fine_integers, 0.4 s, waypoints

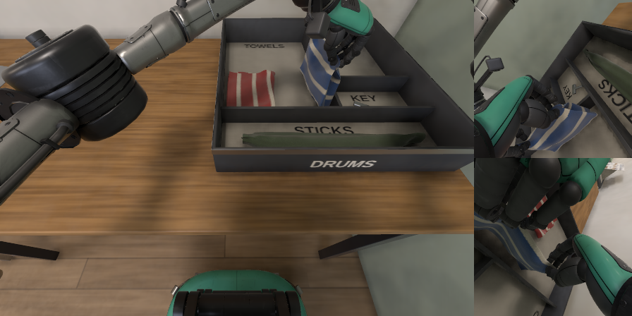R 744 -225 154, 44 -14 -89, -5 98 -17, 1, tips 16 41 123, 21 57 125, 4 57 125, -13 51 121, -27 54 109. L 599 -227 154, 29 -19 -94, 5 98 -18, 0, tips 14 -41 123, 22 -54 125, 3 -53 125, -13 -49 122, -27 -51 109. Base. Head 0 43. Camera 180 0 389, 55 0 -83, 0 -100 0
74427,-22459,15405,-1201,26848,-2218,140,1635,4055,12314,2146,5704,12531,446,5685,12491,-1280,5144,12124,-2743,5351,10875,59905,-22696,15427,385,28325,-2727,0,1402,-4075,12330,2225,-5438,12543,347,-5338,12495,-1284,-4920,12176,-2700,-5082,10917,0,0,0,-10,7491

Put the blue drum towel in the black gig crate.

74457,-14180,9512,-559,26434,-5076,0,1730,5899,11538,2035,4459,12047,446,5084,12291,-1278,5122,12114,-2743,5251,10875,59945,-14322,9336,742,27922,-5747,0,1731,-5973,11526,2052,-4272,12054,438,-4906,12257,-1276,-4880,12158,-2707,-5124,10918,-8,-22,1,-8,7491
